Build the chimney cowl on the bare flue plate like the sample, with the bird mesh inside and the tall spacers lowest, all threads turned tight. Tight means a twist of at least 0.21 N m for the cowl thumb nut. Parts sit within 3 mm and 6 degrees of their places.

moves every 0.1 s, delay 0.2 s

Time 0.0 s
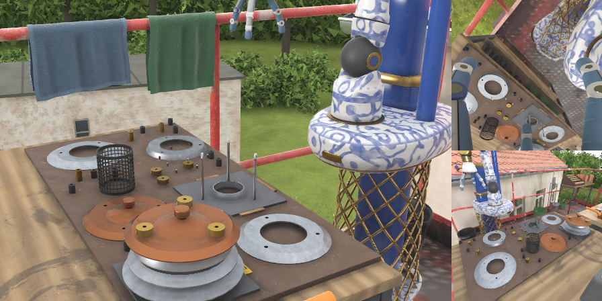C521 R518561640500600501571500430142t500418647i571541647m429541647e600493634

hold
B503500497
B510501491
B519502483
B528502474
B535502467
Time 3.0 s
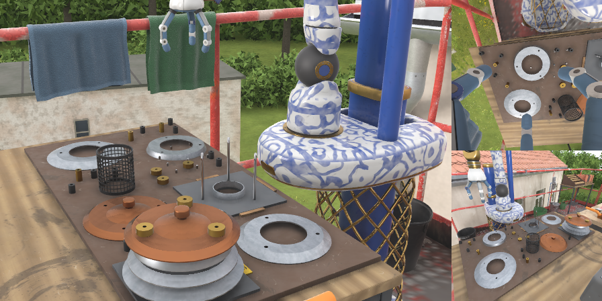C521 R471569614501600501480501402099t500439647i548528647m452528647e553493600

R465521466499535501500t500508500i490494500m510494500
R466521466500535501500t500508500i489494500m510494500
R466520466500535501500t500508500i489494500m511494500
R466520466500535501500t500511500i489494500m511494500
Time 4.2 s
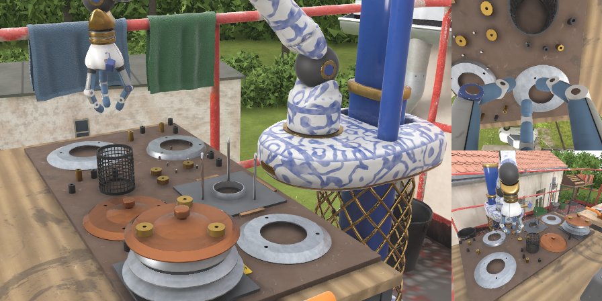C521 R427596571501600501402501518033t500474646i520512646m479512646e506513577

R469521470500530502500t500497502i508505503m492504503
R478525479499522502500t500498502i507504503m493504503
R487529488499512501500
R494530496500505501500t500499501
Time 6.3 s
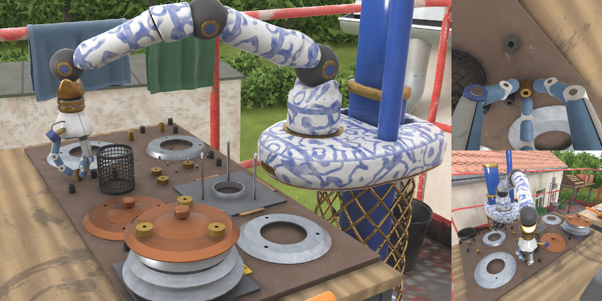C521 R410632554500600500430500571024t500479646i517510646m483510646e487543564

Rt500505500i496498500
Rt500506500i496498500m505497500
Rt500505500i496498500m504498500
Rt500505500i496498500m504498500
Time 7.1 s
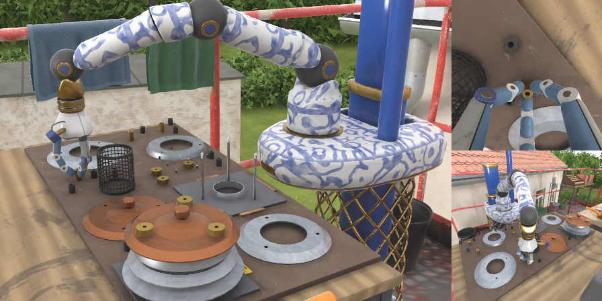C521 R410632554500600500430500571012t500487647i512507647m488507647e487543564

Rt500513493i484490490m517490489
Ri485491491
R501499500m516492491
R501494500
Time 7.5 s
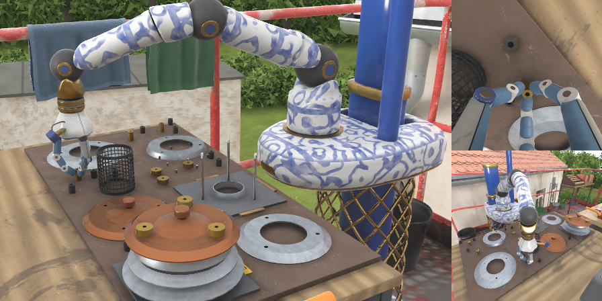C521 R410632554500600500430500571009t500488646i511506646m489506646e487543564

R500488500
R500487500
R500489500
R500493500
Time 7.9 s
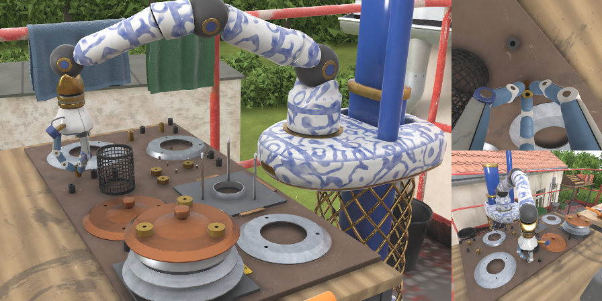C521 R410629554500600500430500571009t500488646i511506646m489506646e488542564

hold
hold
hold
R501493500
R504484500
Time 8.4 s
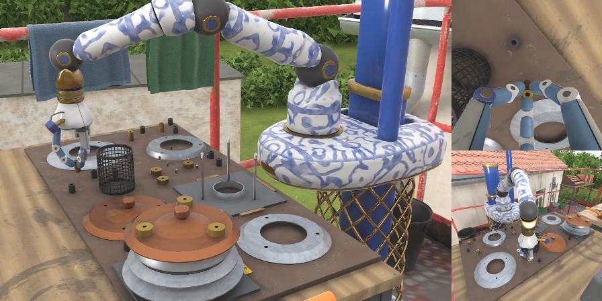C521 R410627554500600500430500571009t500488646i511506646m489506646e488540564

R514473500500499500500
R524465499500498500500
R531464499500497500500
R535468499500497499500
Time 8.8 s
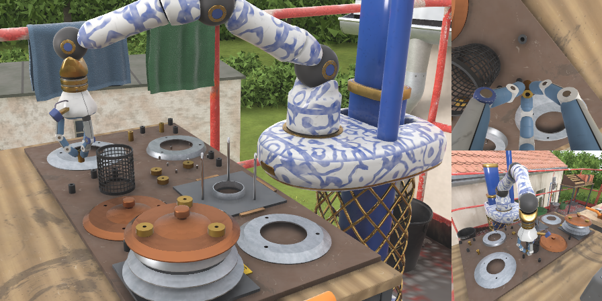C521 R414618554500600500429500570009t500488646i511506646m489506646e492535564

R542476499500497499500
R548484498500496499500
R552490498500495499500
R553493498501495499500
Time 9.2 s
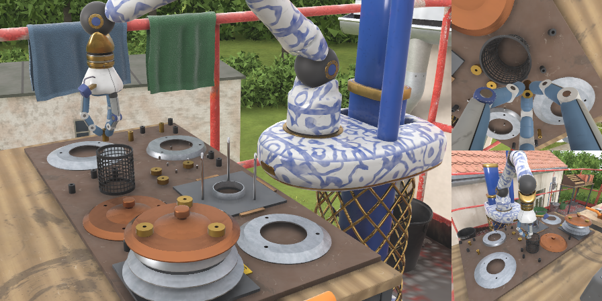C521 R431606553499600500426499567009t500488646i511506646m489506646e506518565

R553494498501496499500
R554494498500496499500
R554494498500496499500
R553494498500495499500
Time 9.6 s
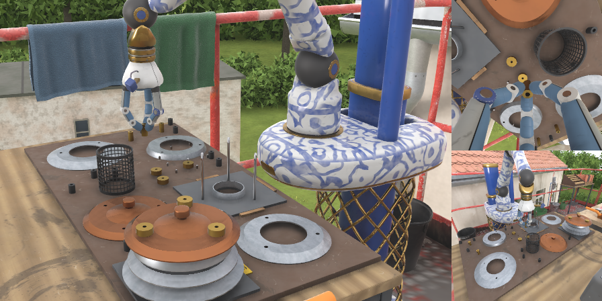C521 R451603552499600500422499562009t500488646i511506646m489506646e524504570

R553495498500495498500
R553495498501496498500
R551494498501496499500
R547494498500496499500
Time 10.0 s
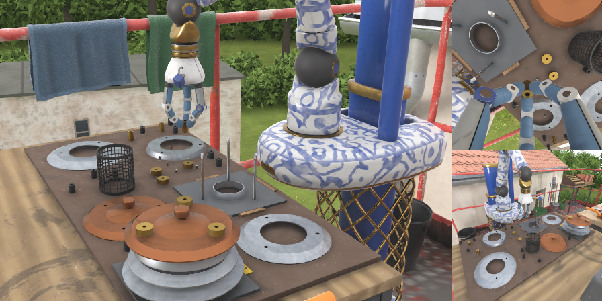C521 R475600551499600500417499556009t500488646i511506646m489506646e540496581

R539496499500497499500
R529500499501498499500
R516505499
R506507499500499499500i484493491
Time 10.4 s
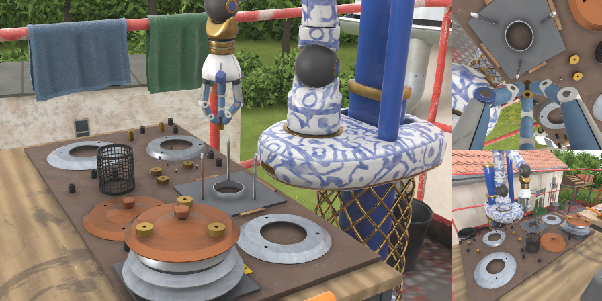C521 R497597550499600500414499551009t500488646i511506646m489506646e551493595

R502505500
hold
R500500500
hold
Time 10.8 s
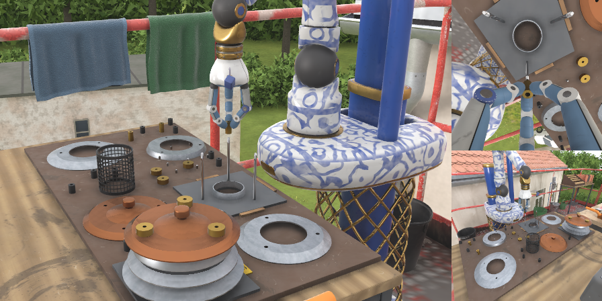C521 R500600550500600500414500550009t500489646i511507646m489506646e552493596

hold
R500501499
R499503498
R499504498
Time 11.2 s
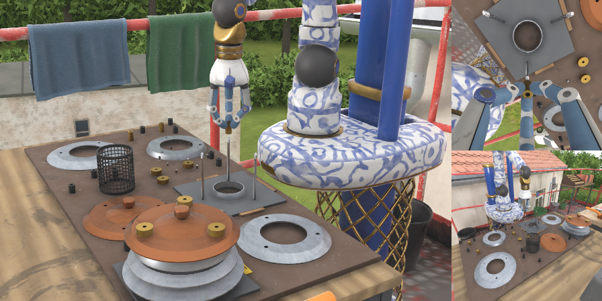C521 R500600550500600500414500550009t500489646i511507646m489506646e552493596

R500503500
R501503501
R500504500
R500504500
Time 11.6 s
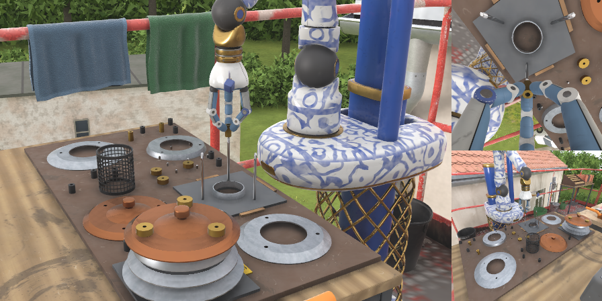C521 R500602549500600500414500550009t500489646i511507646m489506646e551493594

R500504500
Ri485491491m517492490
hold
hold
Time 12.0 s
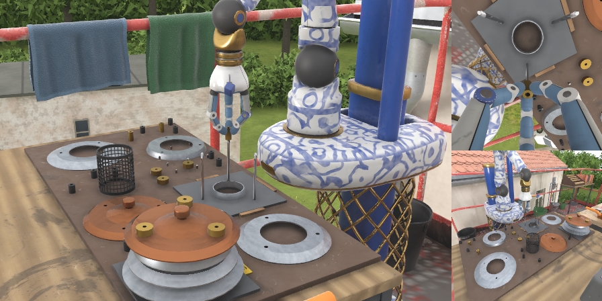C521 R500603549500600500414500550009t500489646i511507646m489506646e551493593

R500505500
R500513500
R500523499
R500531500
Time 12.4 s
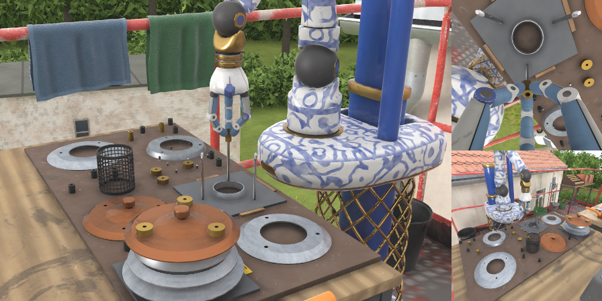C521 R500605549500600500414500550009t500489646i511507646m489507646e550493592

R499535499
R500536499
R500531499
R499524499t500508496i488494494m513493493e490508478
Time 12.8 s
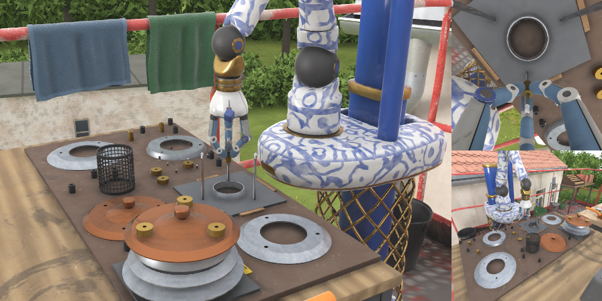C521 R500620549500600501414500550009t500489646i511506646m489507646e545495582

R500516499t500503499i496498498m505498498e494506484
R500510499t500499500i501500500m500501500
Ri501500500m500501500
Rt500498500i502501500m499501500
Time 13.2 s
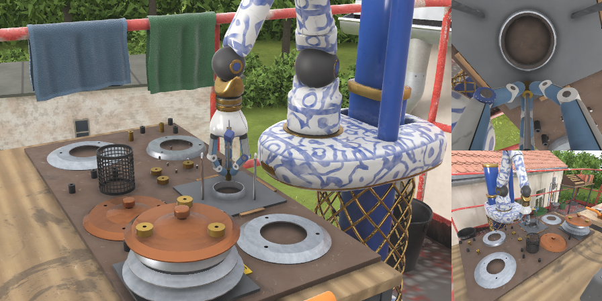C521 R500629549500600501414500550010t500488646i511507646m488507647e540498573

R500500500t500498499i502501499m499501499
Rt500494500i505503500m496502499
Rt500493500i506503500m494503499
Rt500494501i505503501
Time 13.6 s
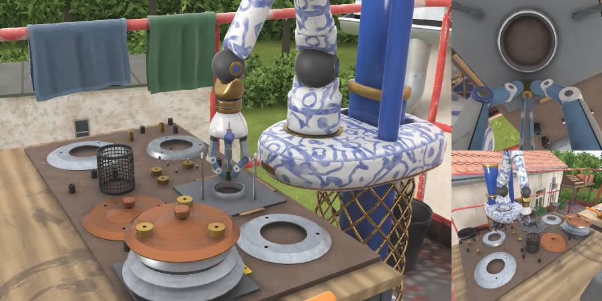C521 R500630549500600501414500550014t500486646i513508646m486508647e539499572

Rm497501501
R500498500t500497500i503501500m498501500
R500491500i502501500m499501500
R500482501
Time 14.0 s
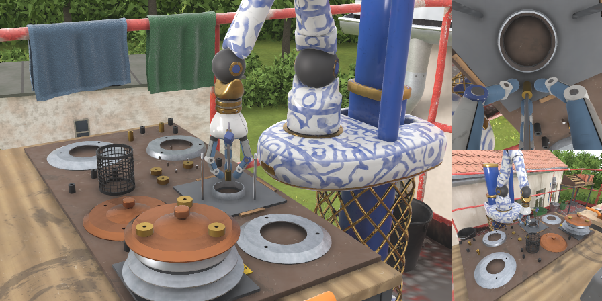C521 R500630549500600500414500550027t500479647i518511646m481511646e539499572

R500469501
R500458500
R500455501
R498458503
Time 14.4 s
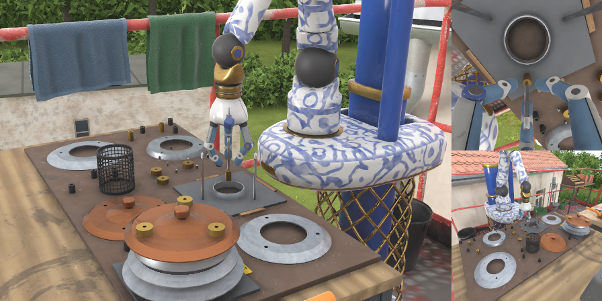C521 R500619549500600500414500550030t500477646i520511646m480512646e544496579

R494470507
R488483513
R478495522
R471503530
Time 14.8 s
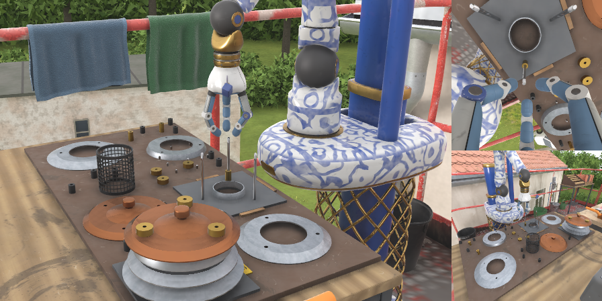C521 R498603551500600500414500550031t500477646i520512646m480512646e550493593

R467508535
R465510537
R464510537500500501500
R464510537
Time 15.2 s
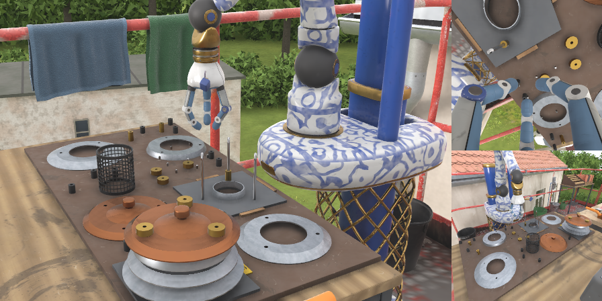C521 R485605565501600500414500550031t500477646i520512646m480512646e547493591

R464510538
R464510538
R464510537
R464509537
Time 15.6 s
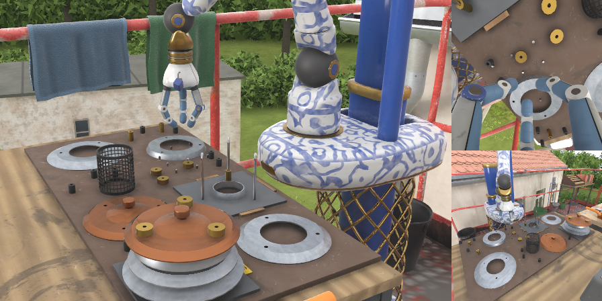C521 R471609580500600500414500550031t500477646i520512646m480512646e536496584

R464509538
R464509538
R463510537
R464510537
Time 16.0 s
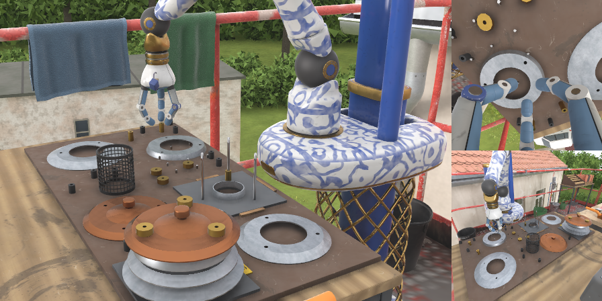C521 R453614600501600500414501550031t500477646i520512646m480512646e520503582

R465509537
R467509534
R472510528
R480510520
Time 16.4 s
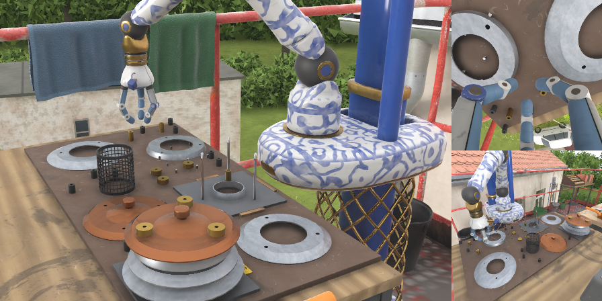C521 R437619616501600500414501550031t500477646i520512646m480512646e503513586

R489510510
R496509503
R499506501
hold
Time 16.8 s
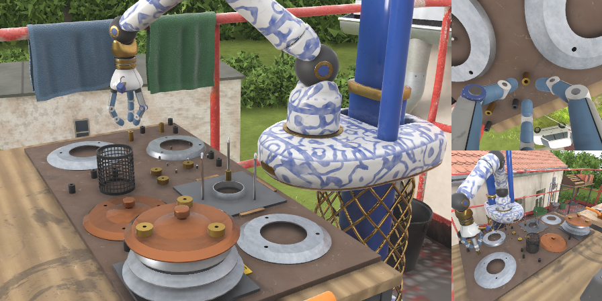C521 R430624624501600500414501550031t500477646i520512646m480512646e494521591

hold
hold
hold
R501504499t500502500i498499500m502499500
R502509499t500503499i496498499m504498499
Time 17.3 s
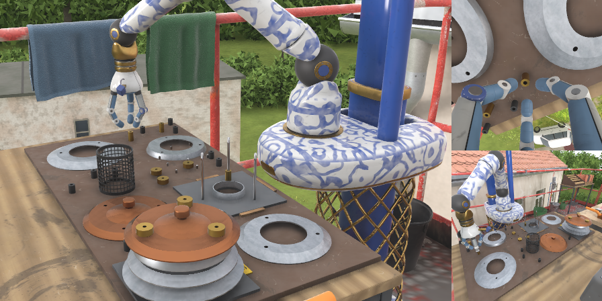C521 R430625624500600500414500550031t500477646i520512646m480512646e494521592

R501513500t500501500i499500500m501499500
R500514500t500504501i497498501m503498501
R501511500t500503501i497498501m503498501
R501507500t500504500m504498500
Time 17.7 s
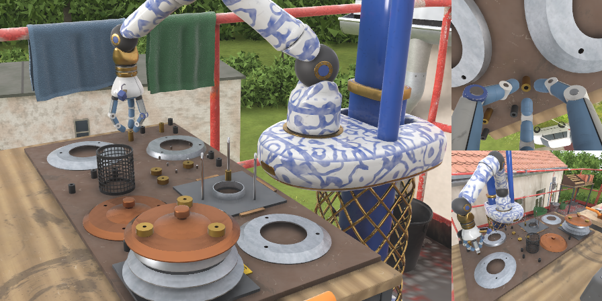C521 R430629624500600500414500550026t500479646i518511646m482511646e493522592

R500503500t500506500i495497500m505497500
Ri495497500m505497500
Rt500505500i495497500m505497500
Rt500506500i495497500m505497500
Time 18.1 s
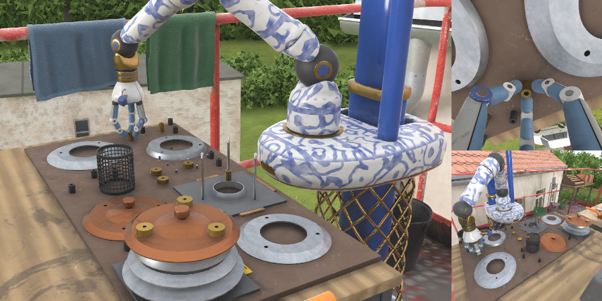C521 R430632624500600500414500550015t500485647i514508647m486508647e491524592

Rt500504498i495497497m505497497
R500499500t500508495i489494493m511493493
R500495500t500512493i484491489m517490489
R500489500t500513493i484491490m517490489
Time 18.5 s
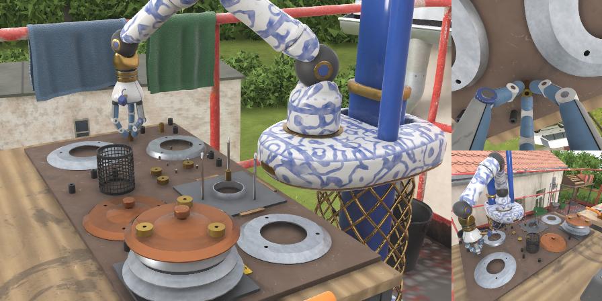C521 R431632624500600500414500550010t500487647i511506647m488507648e492524592

R501487500
R500489500i485493491
R500494500
hold
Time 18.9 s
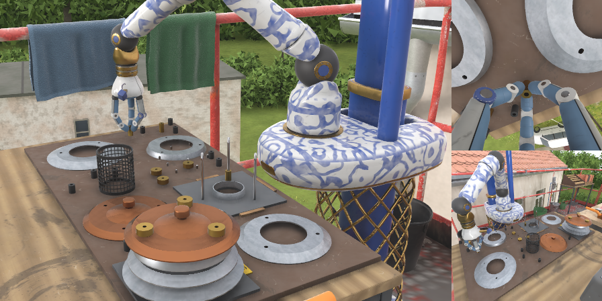C521 R431628624500600500414500550008t500488646i510505646m489507647e493522592

R500499500
hold
R501499499
R504498495
R509496489
R518493479e516485485
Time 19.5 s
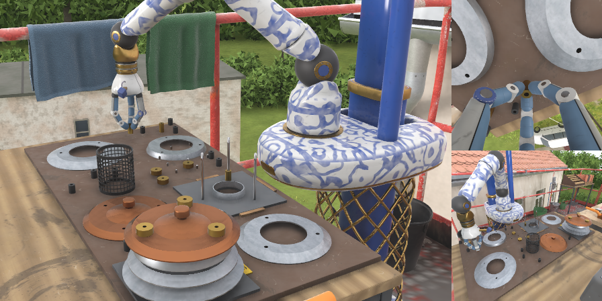C521 R431626624500600500414500550008t500488646i510505646m489507647e494521592

R526490470
R530488465
R532488463
R532488462
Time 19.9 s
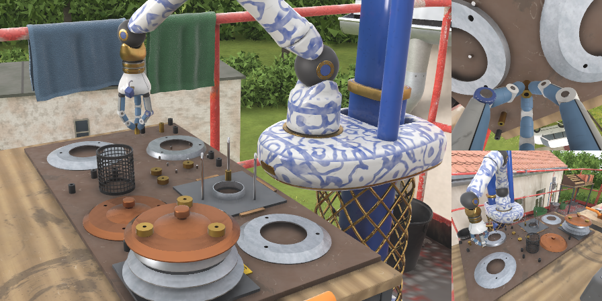C521 R438623615500600500414500550008t500488646i510505646m489507647e501515586

R532488462
R533488462i484494491m517489489
R533488462
R532488463
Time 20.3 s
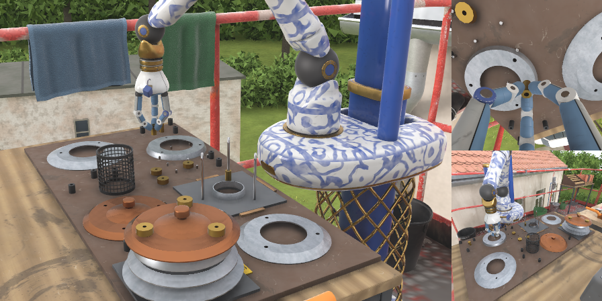C521 R452618598499600501414499550008t500488646i510505646m489507647e516505580

R532488463
R532488462
R532488462
R532487463
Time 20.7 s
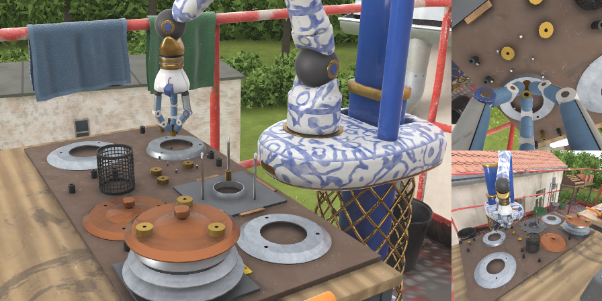C521 R466612581499600501414499550008t500488646i510506646m488506647e531498580

R532487463
R532488463
R531488463
R531488463
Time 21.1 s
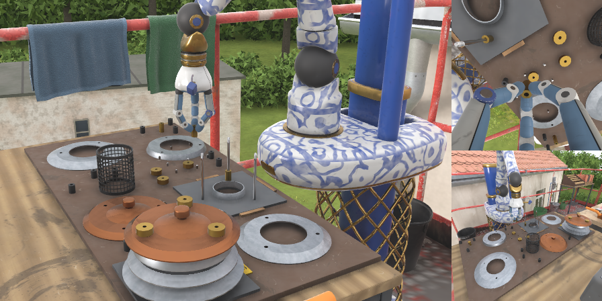C521 R481607564499600500414499550008t500488646i510506646m488506647e543494586

R532489462
R532490462
R532492462
R531494463
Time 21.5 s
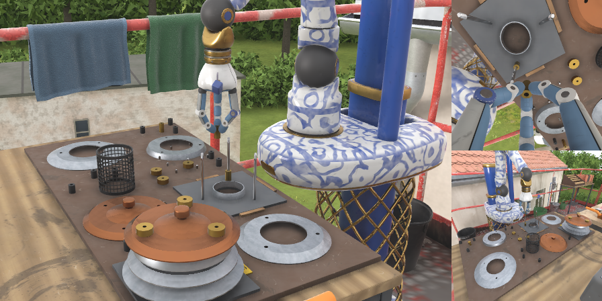C521 R493602549499600500414499550008t500488646i510506646m488506647e549493589

R528495466
R523497473
R516500480
R509504489
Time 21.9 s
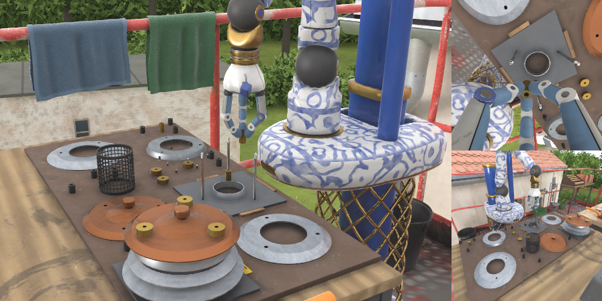C521 R507599532499600500414499550008t500488646i510506646m488506647e551493587

R503507496
R501505499
R500502500500500499500
hold
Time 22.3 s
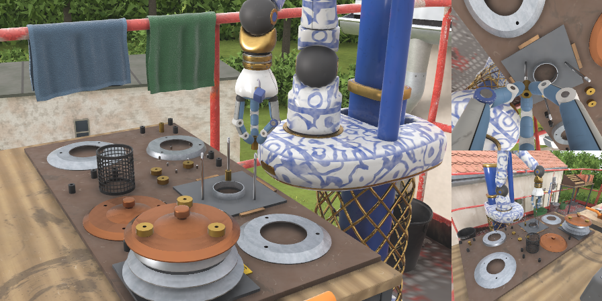C521 R514600524500600500414500550008t500488646i510506646m488506647e551494584

hold
R500500500
R501502500
R501503500
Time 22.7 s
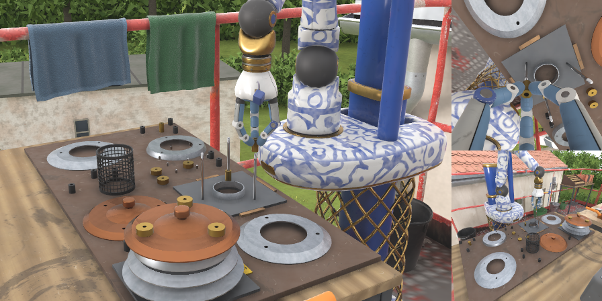C521 R514601524500600500414500550008t500488646i510506646m488506647e551494583

R500504500t499512494i485494492m518490488
R500507500
R500512500
R500521500e500504485
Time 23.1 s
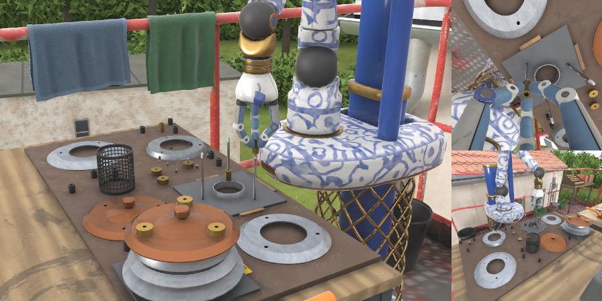C521 R514602524500600500414500550008t500488646i510506646m488506647e550494582

R500530499
R500536499
R499539500
R500534500
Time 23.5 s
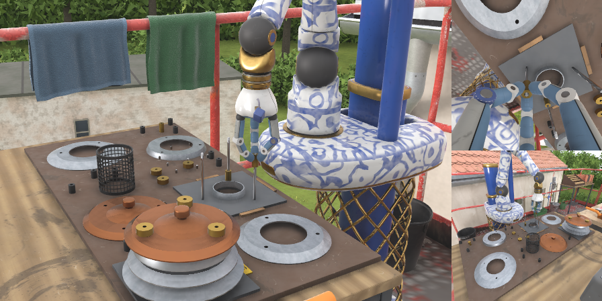C521 R514612524500600500414500550008t500488646i510506646m489507647e550496576

R500527499t499509496i488495494m513492492
R500518500t500503498i496498498m505497497
R500510500t500499500i501500500m500501500
R500504500t500499500i501501500m500501500
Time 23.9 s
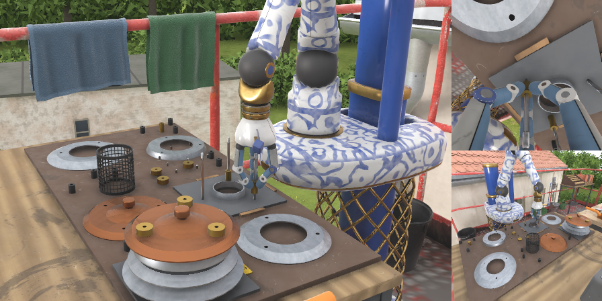C521 R514627524500600500414500550009t500488646i510506646m488507647e547500564

Rt500498500i502501500m499501500
Rt500498500m498501500
Rt500494500i505503500m496502500
Rt500493500i506504500m494503499
